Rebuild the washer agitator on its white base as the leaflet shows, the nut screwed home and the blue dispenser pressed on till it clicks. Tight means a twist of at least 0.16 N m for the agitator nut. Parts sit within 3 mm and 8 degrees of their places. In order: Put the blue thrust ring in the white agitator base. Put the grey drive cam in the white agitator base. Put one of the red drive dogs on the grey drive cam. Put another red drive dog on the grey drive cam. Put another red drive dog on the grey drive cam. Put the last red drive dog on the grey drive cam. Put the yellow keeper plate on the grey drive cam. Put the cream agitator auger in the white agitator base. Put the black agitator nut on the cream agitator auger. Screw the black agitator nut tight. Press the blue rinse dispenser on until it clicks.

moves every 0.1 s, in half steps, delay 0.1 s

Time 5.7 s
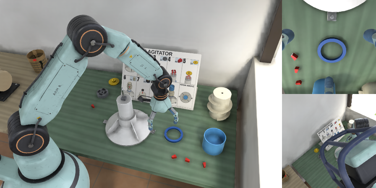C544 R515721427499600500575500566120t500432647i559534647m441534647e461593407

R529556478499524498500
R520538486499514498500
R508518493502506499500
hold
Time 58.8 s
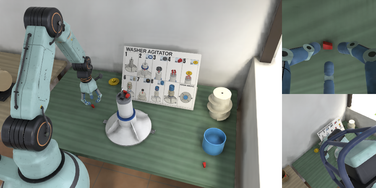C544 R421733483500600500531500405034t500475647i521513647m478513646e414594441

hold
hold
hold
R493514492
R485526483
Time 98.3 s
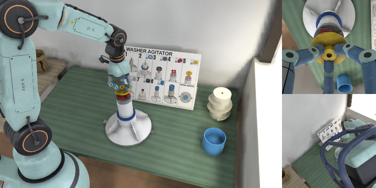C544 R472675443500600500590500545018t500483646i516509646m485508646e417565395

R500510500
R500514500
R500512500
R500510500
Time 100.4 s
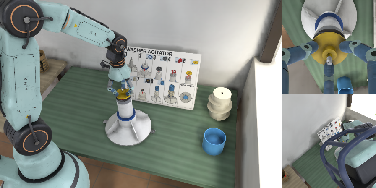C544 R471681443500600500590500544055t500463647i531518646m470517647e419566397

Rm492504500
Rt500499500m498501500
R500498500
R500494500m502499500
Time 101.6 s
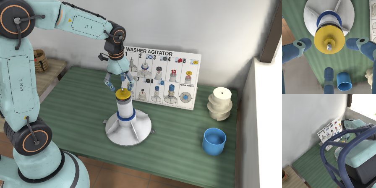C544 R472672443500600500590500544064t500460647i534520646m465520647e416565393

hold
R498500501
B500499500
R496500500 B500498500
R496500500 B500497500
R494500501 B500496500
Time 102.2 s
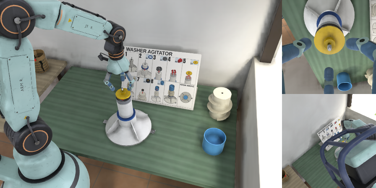C544 R471672443500600500590500544064t500460647i534520646m465520647e416565393

R492500502 B501496500
R490500503 B501495500
R490500503 B500495500
R489500502 B500494500
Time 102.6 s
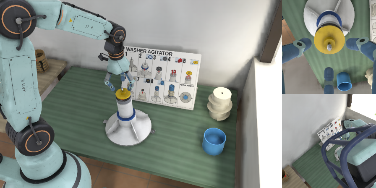C544 R472672443500600500590500544064t500460647i534520646m465520647e417564392

R487500501 B500494500
R486500504 B501493500
R484500505 B501492500
R484500505 B501491500
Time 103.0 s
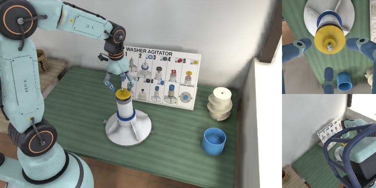C544 R471672443500600500590500544064t500460647i534520646m465520647e419564390

R484500505 B500491500
R481500504 B500491500
R479500503 B501490500
R478500506 B501489500
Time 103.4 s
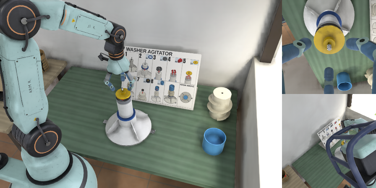C544 R471672443500600500590500544064t500460647i534520646m465520647e421564388

R481500507 B501489500
R480500505 B501489500
R475500505 B501488500
R475500505 B501487500
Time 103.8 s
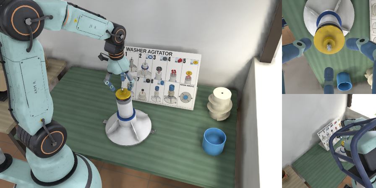C544 R471672443500600500590500544064t500460647i534520646m465520647e424563386

R475500505 B501487501
R475500505 B501486501
R472500507 B501486500
R472500507 B501486500
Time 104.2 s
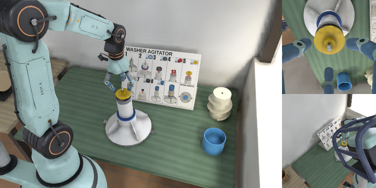C544 R471672443500600500590500545064t500460647i534520646m465520647e429563383

R472500507 B501486500
R470500508 B501485500
R472500507 B501484500
R471500505 B501484500
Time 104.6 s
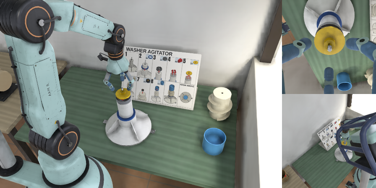C544 R471672443501600500589500545064t500460647i534520646m465520647e434562380

R469500506 B501484500
R467500507 B501484500
R467500507 B502483500
R469500506 B502483500
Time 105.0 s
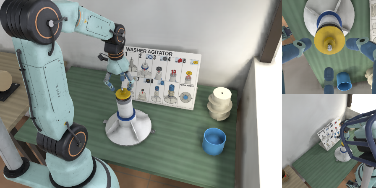C544 R471672443501600500590499545064t500460647i534520646m465520647e439562377

R468500509 B501483500
R466500508 B501483500
R466500506 B501483500
R467500507 B501483500
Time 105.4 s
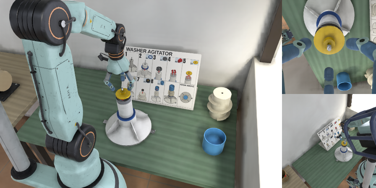C544 R471672443501600500589499545064t500460647i534520646m465520647e446562375

R468500509 B501483500
R466500508 B502483500
R467500507 B502483501
R467500507 B501483501
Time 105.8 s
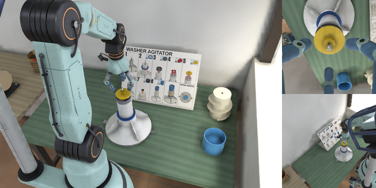C544 R471672443501600500589499545064t500460647i534520646m465520647e453562373

R466500508 B501482500
R467500507 B501483500
R467500507 B501483500
R466500508 B501483500
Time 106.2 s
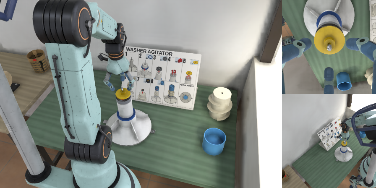C544 R471672443501600500589500545064t500460647i534520646m465520647e460562371

R467500507 B502483500
R467500507 B502483500
R468500509 B501483500
R470500508 B501484500
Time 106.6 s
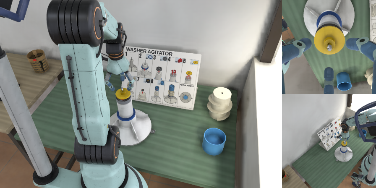C544 R471672443500600500589500545064t500460647i534520646m465520647e467562370

R467500507 B501484500
R469500506 B501484500
R470500508 B501484500
R472500507 B501485500
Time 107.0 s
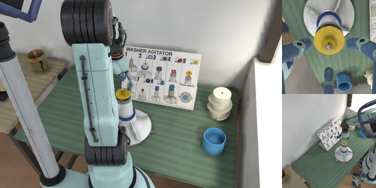C544 R471672443501600500589499545064t500460647i534520646m465520647e474562370

R471500505 B501485500
R469500506 B501485500
R472500507 B501486500
R473500506 B501486501
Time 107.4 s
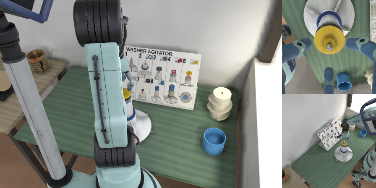C544 R471672443500600500589500545064t500460647i534520646m465520647e480562370

R473500506 B501487501
R476500507 B501487500
R476500507 B501487500
R477500504 B501488500
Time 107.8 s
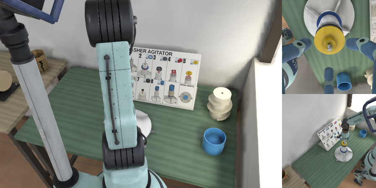C544 R471672443500600500589500545064t500460647i534520646m465520647e485563371

R477500504 B501489500
R478500506 B501489500
R478500506 B501489500
R481500504 B501490500
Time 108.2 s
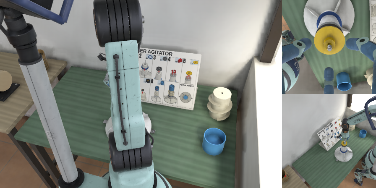C544 R471672443500600500589500545064t500460647i534520646m465520647e489563371

R483500503 B501490500
R481500504 B500491500
R484500505 B500492500
R486500504 B501492500
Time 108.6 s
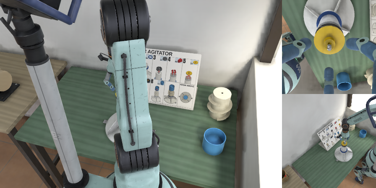C544 R472672443500600500589500545064t500460647i534520646m465520647e492564372

R486500504500502500500 B501493500
R489500504 B501494500
R488500503 B500494500
R489502502 B500494500
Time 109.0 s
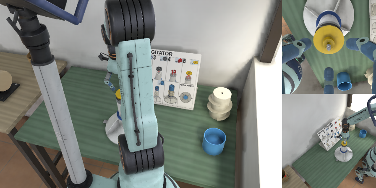C544 R472672443500600500590500544064t500460647i534520646m465520647e494564372

R491500501 B500495500
R492500502 B500496500
R492500502 B500497500
R494500501 B501498500
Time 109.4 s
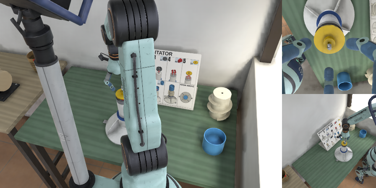C544 R472672443500600500590500544064t500460647i534520646m465520647e495564372

B501498500
R499500503
R498500501
hold
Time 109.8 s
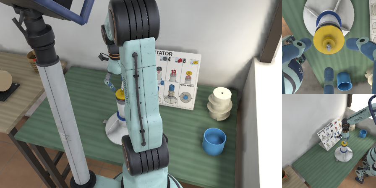C544 R472672443500600500590500544064t500460647i534520646m465520647e495564373

hold
hold
hold
E491511
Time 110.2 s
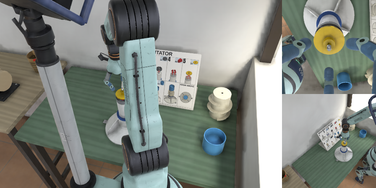C544 R472672443500600500590500544064t500460647i534520646m465520647e495564373

E474534
E457556
E454561
E466545
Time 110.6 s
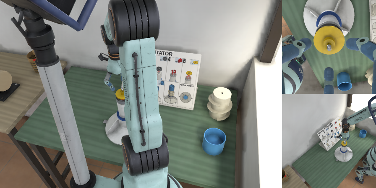C544 R472672443500600500590500544064t500460647i534520646m465520647e495564373

hold
hold
hold
hold
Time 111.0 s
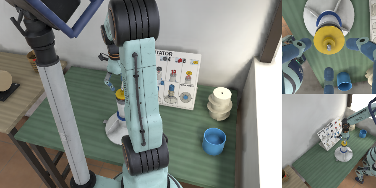C544 R472672443500600500590500544064t500460647i534520646m465520647e495564373

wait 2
R522500491t500495500i505503500m496503500
R546500483t500483500i515509500m485509500
R572502484t500478500i520512500m480511500
R593506490m484509500
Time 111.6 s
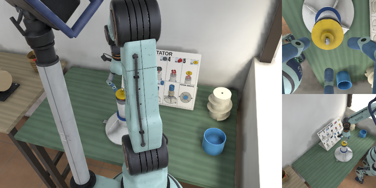C544 R478672441500600500590500544082t500450647i542524647m458525647e498563369

R601510496i509505500
R602514503
R603516507
R601518511
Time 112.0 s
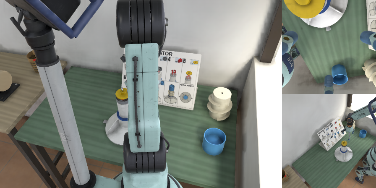C544 R500675440499600500590501544109t500437647i555532647m446531647e500563369

R601518514
R601520517
R600520518
R600522518
